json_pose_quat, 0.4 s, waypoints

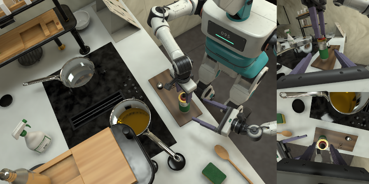R 474 14 185, 0 0 -100, -24 -97 0, 62. L 461 103 112, 16 -97 -17, -99 -17 0, 100. Base. Camera 885 374 1281, -23 -43 -87, -68 71 -17
{"right": {"position": [0.474, 0.014, 0.185], "rotation": [0.000, -0.993, 0.122, 0.001], "gripper": 0.062}, "left": {"position": [0.461, 0.103, 0.112], "rotation": [0.415, 0.584, -0.495, 0.491], "gripper": 0.100}, "base": [0.000, 0.000, 0.000]}

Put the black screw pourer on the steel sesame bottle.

{"right": {"position": [0.467, -0.046, 0.200], "rotation": [0.000, -0.999, 0.052, 0.000]}, "left": {"position": [0.466, 0.064, 0.096], "rotation": [0.416, 0.584, -0.496, 0.490], "gripper": 0.101}}
